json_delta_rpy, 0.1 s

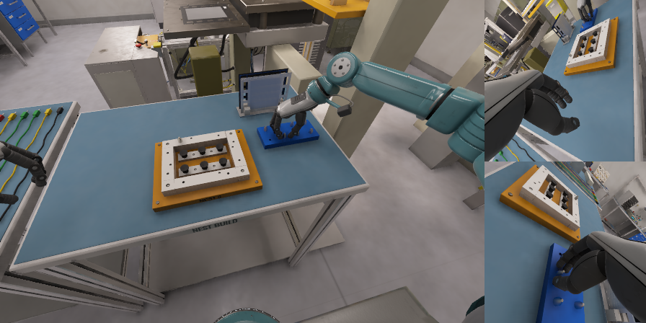R 575 -255 33, 1 2 -100, 35 94 2, 15, tips 15 31 124, 23 61 126, 6 61 125. L 450 320 137, 3 -3 -100, -70 71 -4, 29, tips 15 -25 124, 23 -69 125, 6 -69 126. Base. Head -14 50. Camera 164 -19 444, 63 -16 -76, -24 -97 0

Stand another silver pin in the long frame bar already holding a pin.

{"right": {"grip": 0.07, "thumb": {"thumb_x": 0.0, "thumb_y": 1.8, "thumb_z": 0.2}, "index": {"index_x": 0.0, "index_y": -1.7, "index_z": 0.0}, "middle": {"middle_x": 0.0, "middle_y": -1.9, "middle_z": 0.0}}, "left": {"grip": 0.31}}
